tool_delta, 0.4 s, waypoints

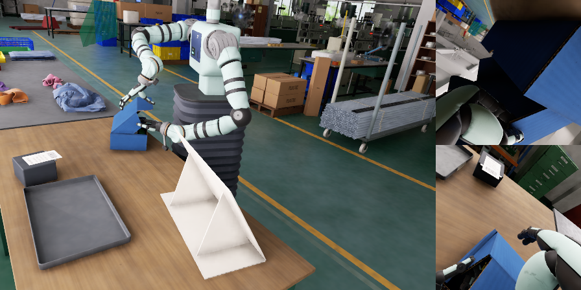R -314 464 1379, 19 98 5, -95 20 -23, 81, tips 13 -31 89, 18 110 90, 4 111 91. L -309 529 1356, -95 -15 -26, 26 0 -97, 0, tips 13 -30 104, 17 -38 104, 4 -40 103. Base. Camera 1462, 4 40 91, 100 -10 0

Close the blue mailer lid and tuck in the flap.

R499500498500500500500t500502501i500498502m500499501 L500499500500501501500t503465479i497524483m500508494 B500500500
